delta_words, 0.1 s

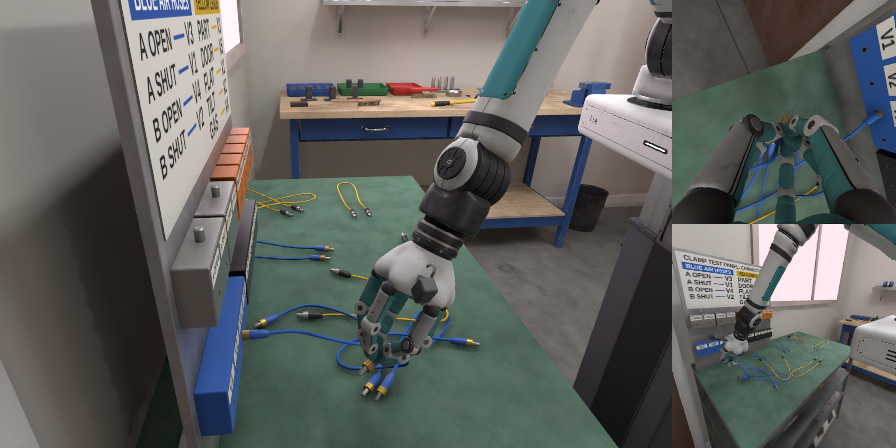R 57 394 425, -43 86 -27, -41 8 91, 3, tips 0 -7 142, 8 -2 143, 4 6 142, -4 13 145, -10 -8 144. Base. Camera 520, 0 45 90, 100 -1 0

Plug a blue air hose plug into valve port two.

R left 27 up 7 near 3 tipnear 2 cw 12 tipleft 3 open 12t500516488i474508478m486479480r515472474l527515476 B500500500
